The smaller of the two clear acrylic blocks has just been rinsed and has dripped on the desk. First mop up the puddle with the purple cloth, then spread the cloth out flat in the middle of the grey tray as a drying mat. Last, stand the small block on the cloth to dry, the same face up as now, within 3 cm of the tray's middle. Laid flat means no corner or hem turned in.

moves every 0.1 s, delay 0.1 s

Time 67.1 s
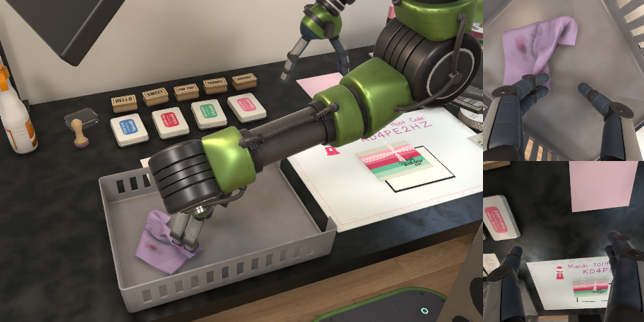C540 R542631488498600501595501533126t500425646i512574647m488574647e626568439 L483648386484596521544488589045t500532646i512470647m488470646e560571388

L502502500
hold
L502501500500500500500m500499501
hold
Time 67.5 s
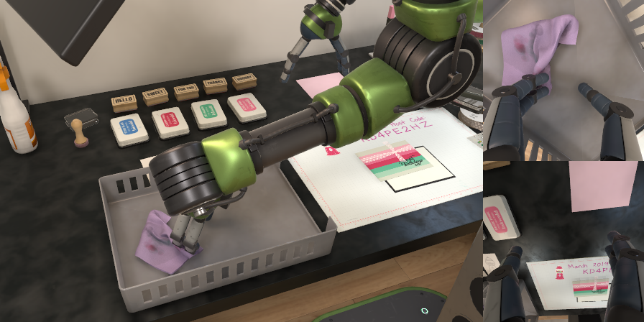C540 R542631488498600501595501533126t500425646i512574647m488574647e626568439 L483648386484596521544488589044t500532646i512470647m488470646e561571388

Lm500498501
hold
Lm500498501
L503501502
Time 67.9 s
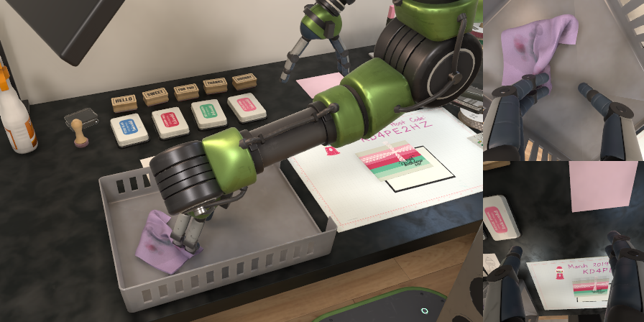C540 R542631488498600501595501533126t500425646i512574647m488574647e626568439 L483648386483596521544488589044t500532646i512470647m488470646e561571388

L507501507m500497501
L512500512
L515500516m500498501
L517500518
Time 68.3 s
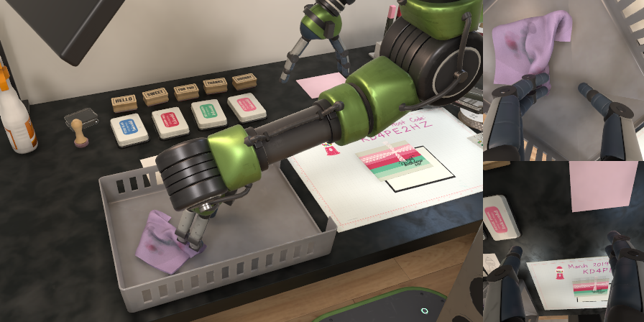C540 R542631488498600501595501533126t500425646i512574647m488574647e626568439 L485648388484596521544488589045t500532646i512470647m488468647e563571389

L518500519
L519500519
L520500518m500501500
L521500517
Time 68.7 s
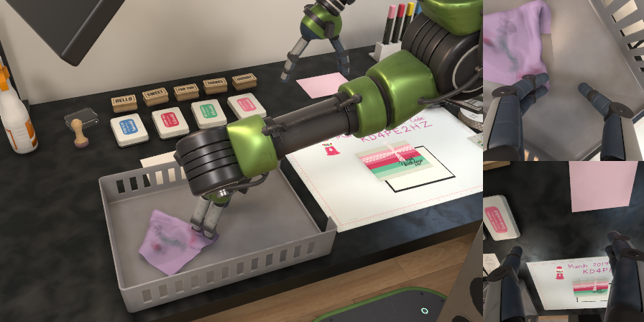C540 R542631488498600501595501533126t500425646i512574647m488574647e626568439 L491648395484596521544489589046t500532646i512470647m488468647e571568389

L522501515m500502500
L522501515
L523501514
L523500514m500501500
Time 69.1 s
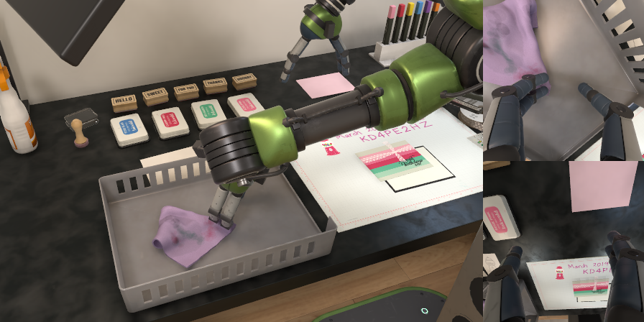C540 R542631488498600501595501533126t500425646i512574647m488574647e626568439 L498648401484596521544489589045t500532646i512470647m488469647e579566389

L523500514
L522501514
L522501514
L521500513m500501500
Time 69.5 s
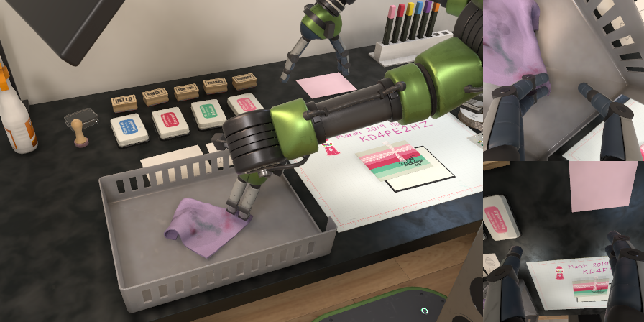C540 R542631488498600501595501533126t500425646i512574647m488574647e626568439 L505648405483596521544489589045t500532646i512470647m488470647e584564387

L519500511
L515500508
hold
hold
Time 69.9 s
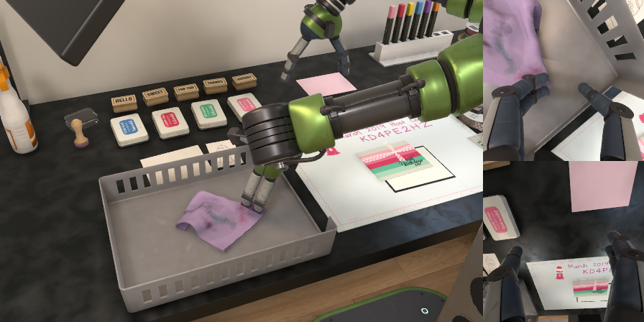C540 R542631488498600501595502533126t500425646i512574647m488574647e626568439 L511648409484596521544488589045t500532646i512470647m488470647e591561383

Lm500499500
hold
hold
hold
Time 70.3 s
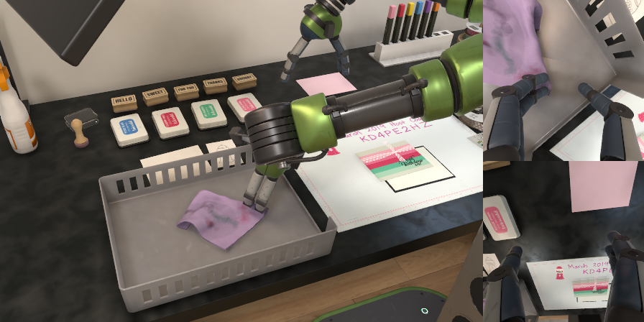C540 R542631488498600501595502533126t500425646i512574647m488574647e626568439 L511648409484596521544488589045t500532646i512470647m488470647e591561383

Lm500499500
L504501499
L510501498
L517501497
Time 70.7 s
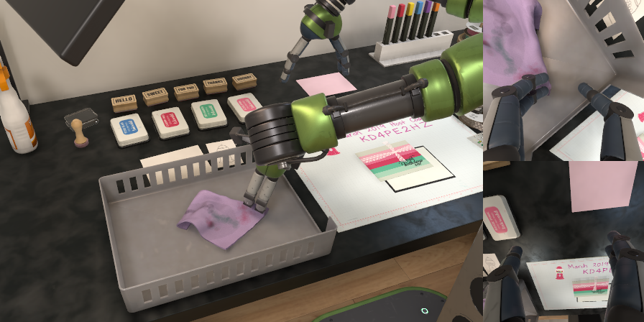C540 R542631488498600501595502533126t500425646i512574647m488574647e626568439 L512648409483596521544488589045t500532646i512470647m488470646e591560383

L523501496
L526501496
L527501496
L526501497
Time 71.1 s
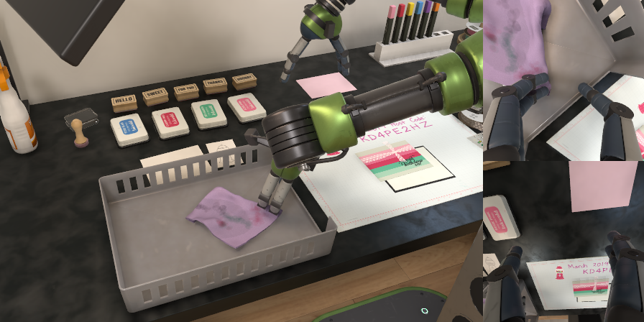C540 R542631488498600501595502533126t500425646i512574647m488574647e626568439 L520648408483596521544488589045t500532646i512470647m488470646e597557387

L523501497
L518501497
hold
hold
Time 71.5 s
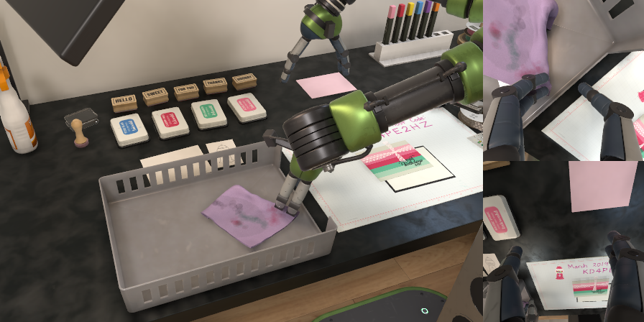C540 R542631488498600501595502533126t500425646i512574647m488574647e626568439 L526648407483596521544488589045t500532646i512470647m488470646e601553391

hold
Lm500498501
hold
L500498499500500500500t500495500i500504500m500503501
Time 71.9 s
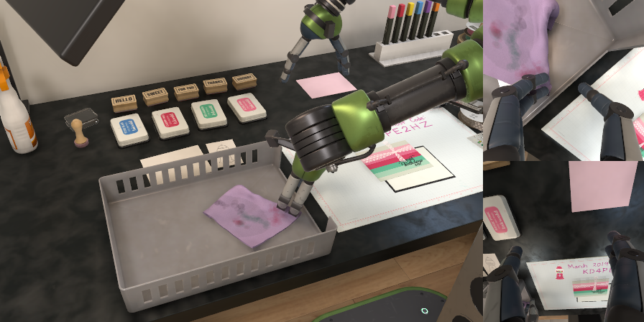C540 R542631488498600501595502533126t500425646i512574647m488574647e626568439 L526648407483596521544488589045t500532646i512470647m488470646e601553392

L501492499t500488500i500512500m500511501
L498485499500500499500i500512500m500512500
L483483496498500497500t500496499i500504499m500504499
L465485493494501494500t500497500i500502500m500503500
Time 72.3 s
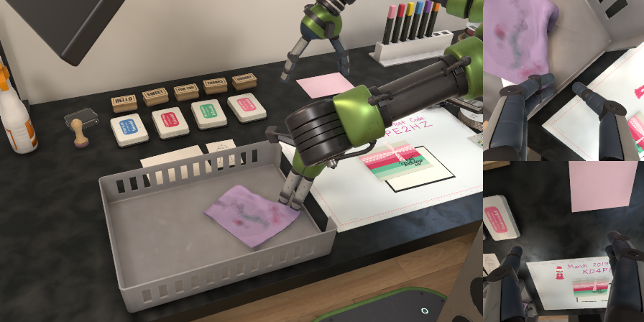C540 R542631488498600501595502533126t500425646i512574647m488574647e626568439 L525645407484597520544488589024t500521646i512480647m488480647e601553391

L447490489491501491500t500496499i500503499m500503499
L438495488490501489500t500490497i500508498m500508498
L438499488490500488500t500499500i500501500m500501500
L444501489490500490500t500496498i500503499m500504499
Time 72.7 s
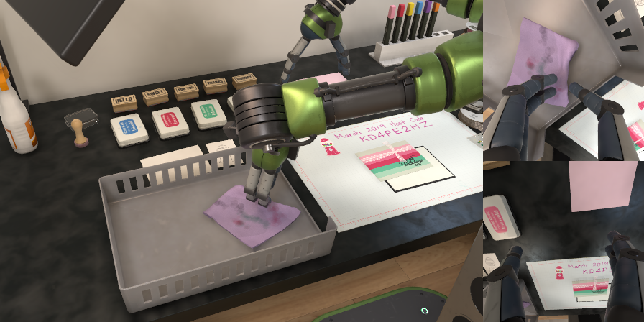C540 R542631488498600501595502533126t500425646i512574647m488574647e626568439 L506643403496599510544493590014t500515644i512484645m488484645e583564383

L460506492493500493500t500504502i500498501m500498501
L475511495495500496500
L488515497498500498500
L495516498i500499501
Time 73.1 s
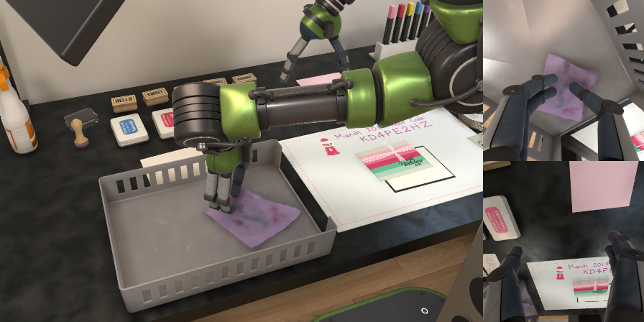C540 R542631488498600501595501533126t500425646i512574647m488574647e626568439 L495645400503600503543496590018t500518645i512483646m488483646e571569382

L499512499
hold
hold
hold
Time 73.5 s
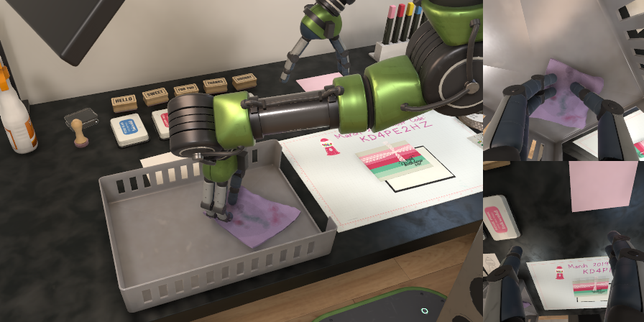C540 R542631488498600501595501533126t500425646i512574647m488574647e626568439 L494649400503600503543496590020t500519646i512482647m488482646e568570382

hold
hold
hold
L501500499
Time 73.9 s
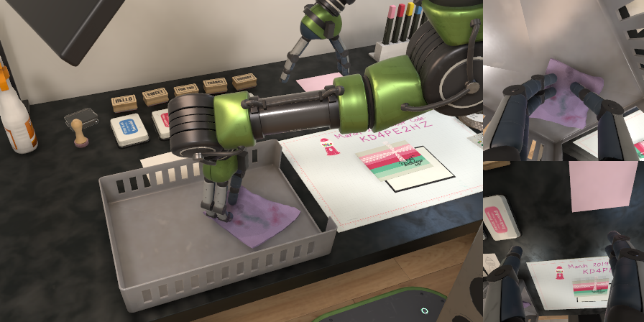C540 R542631488498600501595501533126t500425646i512574647m488574647e626568439 L495649400503600503543496590020t500519646i512482647m488482646e568570382

L501501499
hold
L503501498
L505501496
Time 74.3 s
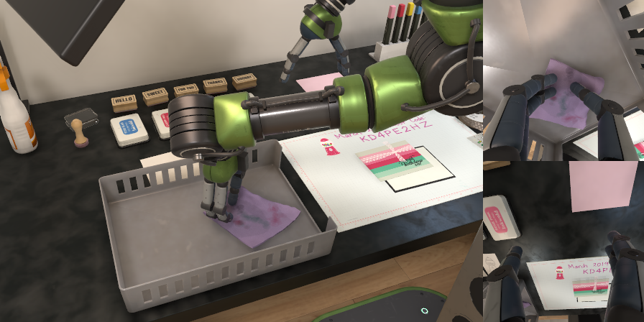C540 R542631488498600501595501533126t500425646i512574647m488574647e626568439 L495649400503600503543496590020t500519646i512482647m488482646e568570382

L508501494
L508501492
L509501491
L509501491i500499500
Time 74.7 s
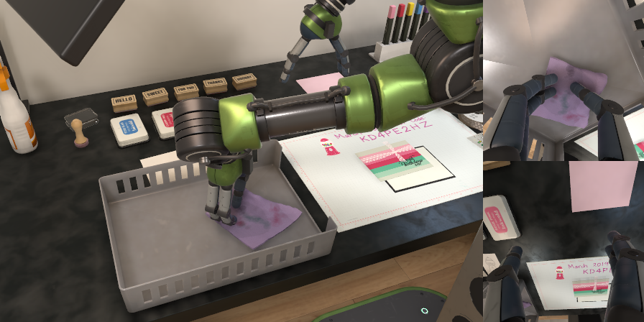C540 R542631488498600501595501533126t500425646i512574647m488574647e626568439 L497650398503600503543496590019t500519646i512483646m488482646e570569383

L509501492
L509501492
L507501493i500498501
Li500497501
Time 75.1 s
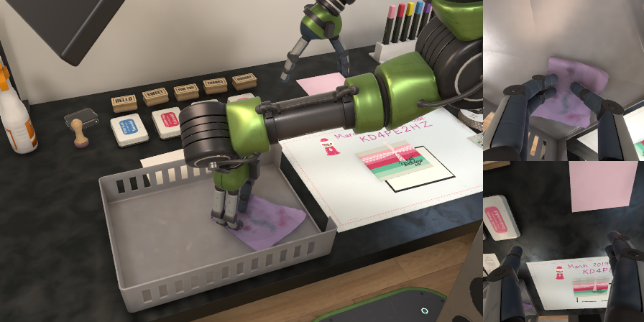C540 R542631488498600501595501533126t500425646i512574647m488574647e626568439 L499650396503600503543496590019t500519646i512484646m488482646e572569384

hold
Lm500499501
Li500496502
hold
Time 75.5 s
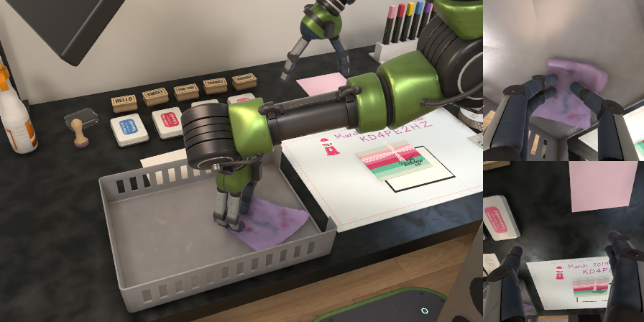C540 R542631488498600501595501533126t500425646i512574647m488574647e626568439 L500650395503600503544496590019t500519646i512484646m488483646e572568385

hold
Li500495502m500498501
L502501499
L505501497
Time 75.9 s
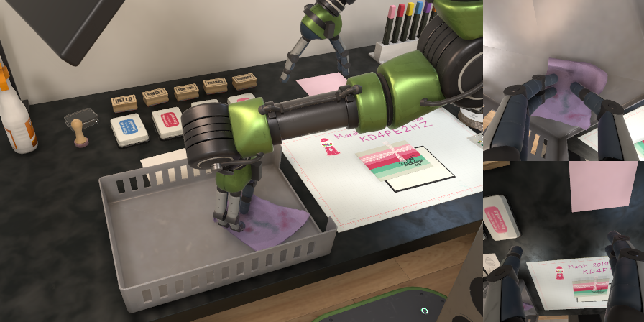C540 R542631488498600501595502533126t500425646i512574647m488574647e626568439 L500650395503600503544496590019t500519646i512483646m488482647e572568385

L507501495i500495502
L510501494
L511501494m500498500
L512501494i500495501
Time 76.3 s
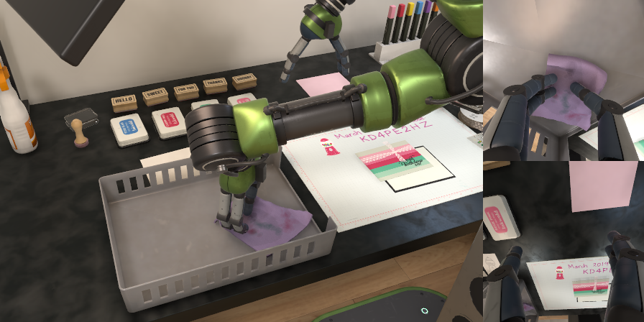C540 R542631488498600501595501533126t500425646i512574647m488574647e626568439 L502650394503600503544496590020t500519646i512482647m488482647e575568386

L510501494
L507502496i500496501
hold
hold
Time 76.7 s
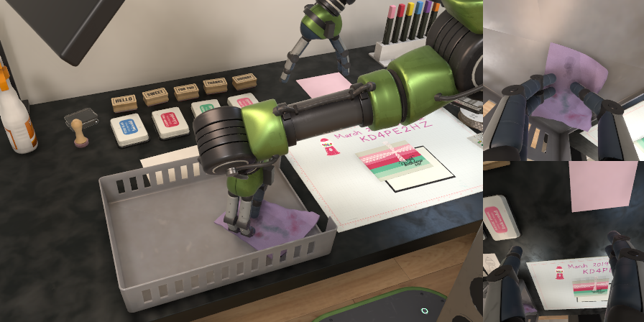C540 R542631488498600501595502533126t500425646i512574647m488574647e626568439 L504650392503600503544496590021t500519646i512481647m488481647e576567387

L502501499i500498501m500501500
hold
hold
L499494501
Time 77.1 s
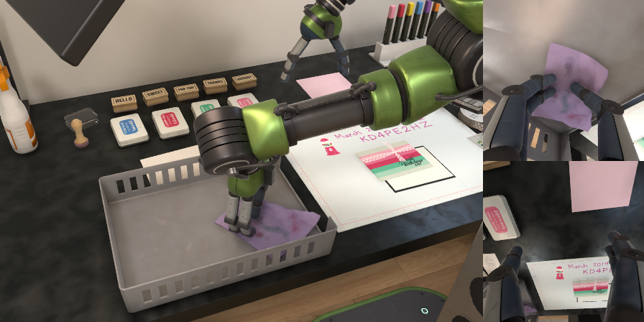C540 R542631488498600501595501533126t500425646i512574647m488574647e626568439 L505650392503600503544496590021t500519646i512481647m488482647e576567387

L498490503
L492491508i500499501
L488497512i500502500
L488504511i500503499
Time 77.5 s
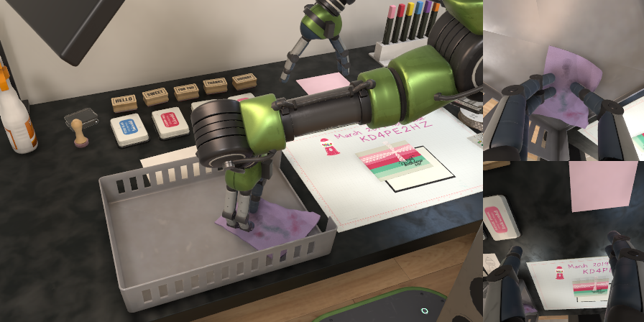C540 R542631488498600501595502533126t500425646i512574647m488574647e626568439 L503647395503600503543496590021t500519646i512479648m488482647e575567385

L493509507
L497508502
L500504500
hold
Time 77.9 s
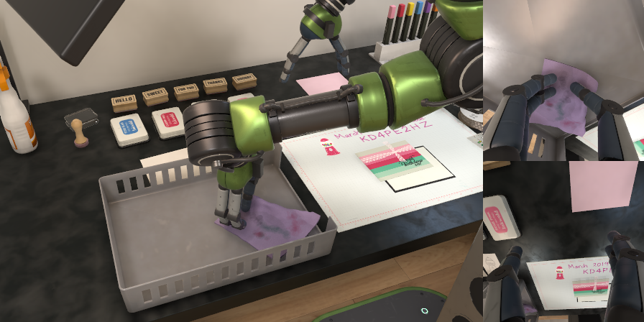C540 R542631488498600501595501533126t500425646i512574647m488574647e626568439 L500650396503600503543496590020t500519646i512482646m488482647e573568384

hold
hold
hold
L497501500
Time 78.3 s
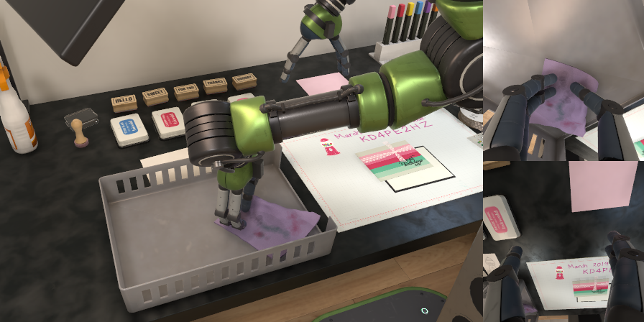C540 R542631488498600501595501533126t500425646i512574647m488574647e626568439 L500650396503600503543496590020t500519646i512482646m488482647e573568384

L492501499
L484501499
L477500498
L473500498
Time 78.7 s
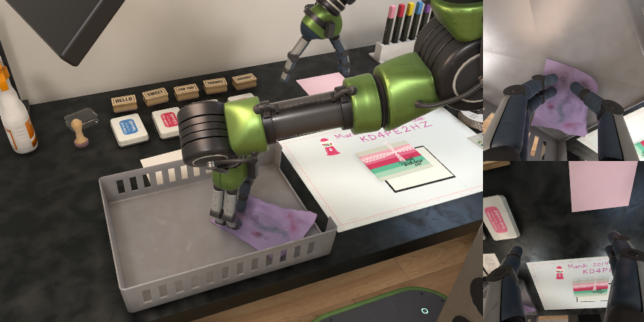C540 R542631488498600501595502533126t500425646i512574647m488574647e626568439 L497650396503600503543496590019t500519646i512483646m488483646e571569384

L472501498i500498501
L472501498
L472501498m500498501
L471500498
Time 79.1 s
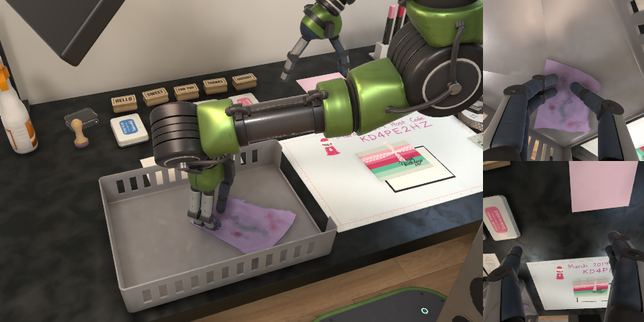C540 R542631488498600501595502533126t500425646i512574647m488574647e626568439 L487650396503600503543496590018t500519646i512484646m488483646e560571383

L471500499i500497502m500497501
L473501499i500496502
L477501499
L484501498m500497501
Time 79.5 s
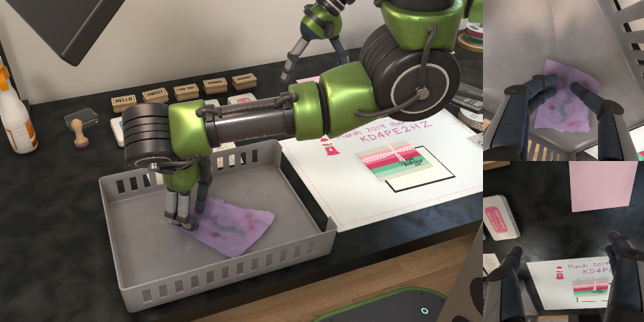C540 R542631488498600501595501533126t500425646i512574647m488574647e626568439 L478650395503600503543496590019t500519646i512483646m488483646e551572383

L491501499
Li500495501
hold
Li500495501
